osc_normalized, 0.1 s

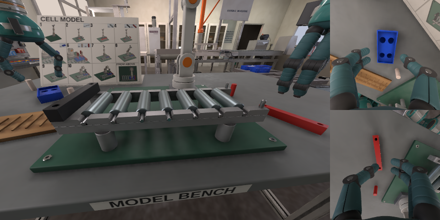R 416 -244 70, -3 5 -100, -53 85 6, 26, tips 0 -22 145, 12 21 146, -12 21 147. L 518 417 64, -4 4 -100, 75 -66 -6, 68, tips 0 43 145, 12 -42 147, -12 -41 147. Base. Head 3 30. Camera 188 5 138, 87 5 -50, 6 -100 0

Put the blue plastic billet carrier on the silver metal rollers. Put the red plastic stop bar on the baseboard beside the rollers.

[0.006, -0.031, -0.022, -0.001, 0.000, 0.011, 0.59, 0.000, 0.000, 0.000, 0.000, 0.000, 0.000, 0.000, 0.000, 0.000, 0.000, 0.000, 0.000, 0.000, 0.000, 0.000, -0.08, 0.000, 0.000, 0.000, 0.000, 0.000, 0.000, 0.000, 0.000, 0.000, 0.000, 0.000, 0.000, 0.000, 0.000]
